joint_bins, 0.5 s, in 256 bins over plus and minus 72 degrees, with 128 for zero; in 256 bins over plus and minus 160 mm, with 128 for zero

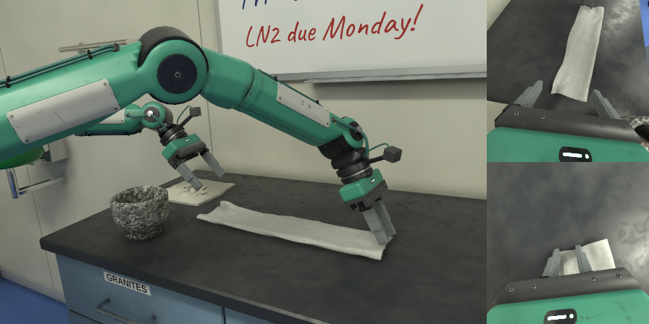R joints -66 139 0 50 131 -53 -97, 637 -773 868, -4 -45 -89, -100 9 0, 31. L joints 89 -16 -92 49 -71 49 -28, 643 -344 938, 5 -67 -74, -100 -9 1, 100. Torso joints 558. Camera -113 -935 1228, 81 52 -26, 52 -85 -8

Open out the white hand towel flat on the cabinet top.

143 117 136 131 125 115 115 178 128 128 128 128 128 128 128 232 128
